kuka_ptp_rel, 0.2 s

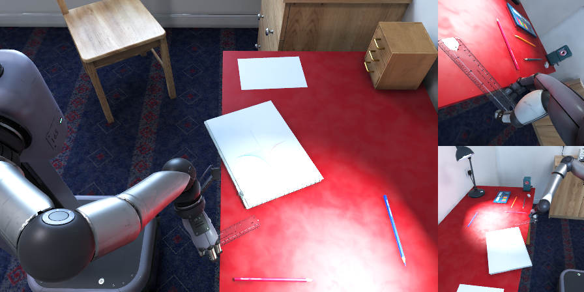R joints 114 40 42 116 66 81 -41, 464 -195 744, 0 0 -100, 49 -87 0, 31, tips 13 17 105, 20 61 105, 5 61 105, -8 34 55. Torso joints 641. Camera 497 -484 1523, -1 59 -81, 100 2 -1

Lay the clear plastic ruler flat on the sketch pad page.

GRIP(24.8)
SET_middle({middle_x 0.0, middle_y -1.4, middle_z 0.0})
